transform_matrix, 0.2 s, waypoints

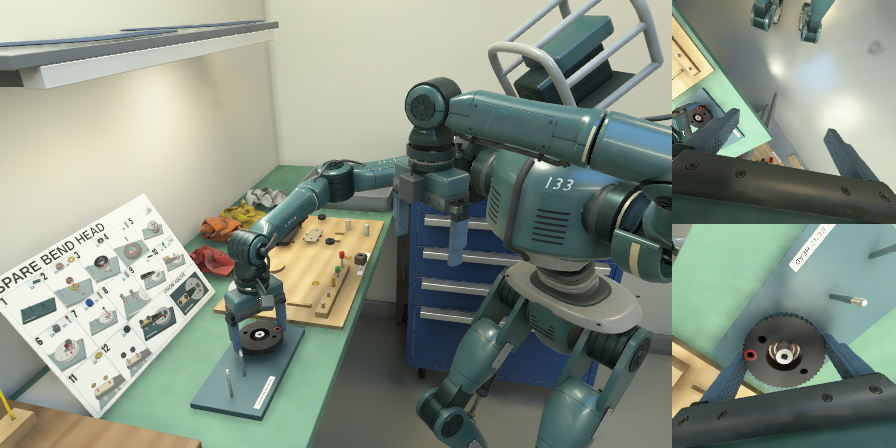R 602 -236 42, 0 1 -100, 99 15 0, 95. L 414 46 327, 0 0 -100, 0 100 0, 110. Base. Camera 853 519 662, -46 -78 -43, -85 52 -4
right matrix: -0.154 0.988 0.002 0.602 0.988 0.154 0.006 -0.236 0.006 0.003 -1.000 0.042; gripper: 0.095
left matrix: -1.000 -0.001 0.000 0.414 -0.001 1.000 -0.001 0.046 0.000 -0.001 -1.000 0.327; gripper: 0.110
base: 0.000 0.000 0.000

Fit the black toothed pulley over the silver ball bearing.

right matrix: -0.154 0.988 0.003 0.602 0.988 0.154 0.006 -0.236 0.005 0.003 -1.000 0.040; gripper: 0.085
left matrix: -1.000 -0.001 0.000 0.414 -0.001 1.000 -0.001 0.047 0.000 -0.001 -1.000 0.328
